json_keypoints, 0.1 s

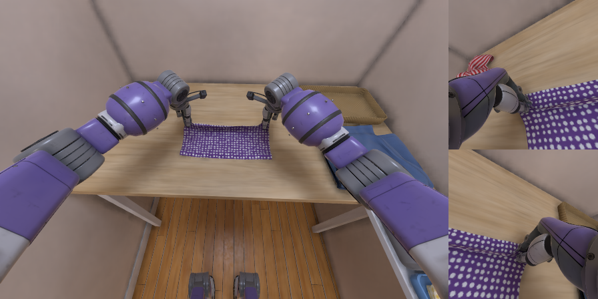R 612 -166 844, -16 6 -98, 92 -35 -18, 0, tips 15 40 125, 24 50 126, 7 51 126, -10 43 56. L 628 150 842, -17 -5 -98, -94 -28 17, 0, tips 13 -41 126, 24 -47 125, 5 -48 126, -10 -44 55. Base. Head 0 54. Camera 154 0 1316, 58 0 -81, 0 -100 0
{"right": {"points": [631.8, -173.4, 961.8, 602.9, -162.4, 845.4, 621.3, -169.4, 841.9], "thumb": [15.5, 40.3, 125.2], "index": [23.9, 50.1, 125.7], "middle": [7.4, 51.3, 126.2], "ring": [-10.1, 43.1, 55.6]}, "left": {"points": [647.7, 155.2, 960.2, 618.2, 146.7, 843.8, 637.1, 152.3, 840.3], "thumb": [13.2, -41.4, 125.6], "index": [23.8, -47.2, 124.6], "middle": [4.5, -48.5, 126.1], "ring": [-9.9, -43.6, 55.4]}, "base": [0.0, 0.0, 0.000], "head": [0.001, 0.951]}

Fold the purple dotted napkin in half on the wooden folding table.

{"right": {"points": [631.7, -173.4, 961.8, 602.7, -162.5, 845.4, 621.5, -169.6, 841.8], "thumb": [16.8, 60.6, 117.6], "index": [20.5, 40.4, 121.8], "middle": [5.8, 41.1, 121.4], "ring": [-10.0, 42.8, 55.7]}, "left": {"points": [647.8, 154.9, 960.5, 618.3, 146.5, 844.0, 637.2, 152.1, 840.6], "thumb": [17.0, -64.0, 117.1], "index": [20.5, -38.4, 120.8], "middle": [5.1, -38.0, 120.0], "ring": [-9.9, -43.6, 55.5]}, "base": [-0.1, 0.0, 0.000]}
